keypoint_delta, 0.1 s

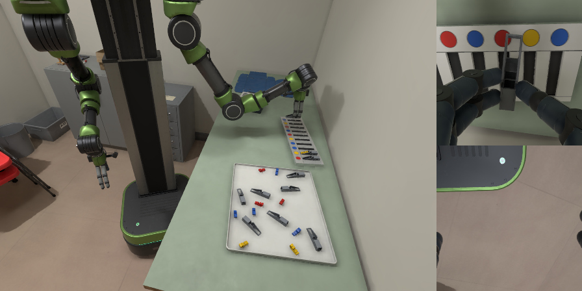R -530 824 777, 7 99 -13, 33 -15 -93, 126, tips 0 -75 146, 12 74 147, -12 74 147. L 419 566 1002, 8 100 -5, 16 4 99, 10, tips 0 14 145, 12 -14 147, -12 -14 146. Base. Camera 1476, 2 62 79, 100 -3 0

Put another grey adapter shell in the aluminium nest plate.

R500500500t500500500i500500500m500500500 L534524546499500489506500509t500491497i500506498m500506498 B500500500
